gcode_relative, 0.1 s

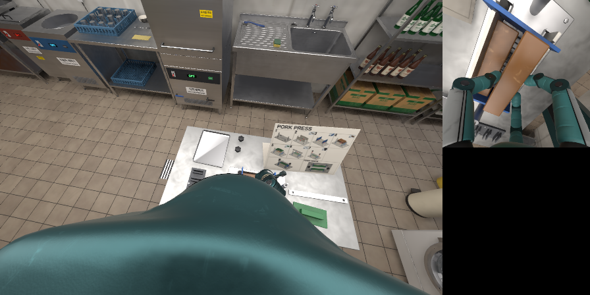R 314 -152 97, 0 0 -100, -100 -1 0, 41, tips 0 -38 153, 21 12 149, -20 12 150. Base. Camera 95 11 866, 47 8 -88, 17 -99 0

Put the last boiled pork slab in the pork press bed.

G91 G1 X0.0 Y0.0 Z-1.2 A0.0 B0.0 C0.0 S25.8
